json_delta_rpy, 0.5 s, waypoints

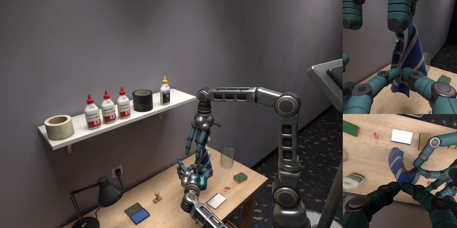R 117 -728 1290, 0 0 -100, 98 21 0, 0, tips 0 -14 233, 37 124 232, 0 14 235, -37 124 232. L 192 -691 1164, -81 -57 -11, -58 82 0, 0, tips 0 17 233, 37 -129 231, 0 -10 236, -37 -129 231. Camera 1111 103 2103, -60 -68 -42, -75 66 -1

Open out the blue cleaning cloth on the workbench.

{"right": {"position": {"x": 0.8, "y": 0.0, "z": 0.1}, "rotation": {"roll": -0.3, "pitch": 0.4, "yaw": -5.4}, "thumb": {"thumb_x": 0.0, "thumb_y": 8.7, "thumb_z": -3.3}, "index": {"index_x": 0.0, "index_y": -0.2, "index_z": 0.0}, "middle": {"middle_x": 0.0, "middle_y": -13.6, "middle_z": -6.0}, "ring": {"ring_x": 0.0, "ring_y": -0.2, "ring_z": 0.0}}, "left": {"position": {"x": 4.3, "y": 31.4, "z": 23.1}, "rotation": {"roll": 0.8, "pitch": -1.0, "yaw": 9.3}, "thumb": {"thumb_x": 0.0, "thumb_y": -9.9, "thumb_z": -3.7}, "index": {"index_x": 0.0, "index_y": 4.0, "index_z": 1.0}, "middle": {"middle_x": 0.0, "middle_y": 15.6, "middle_z": -6.6}, "ring": {"ring_x": 0.0, "ring_y": 4.0, "ring_z": 1.0}}}
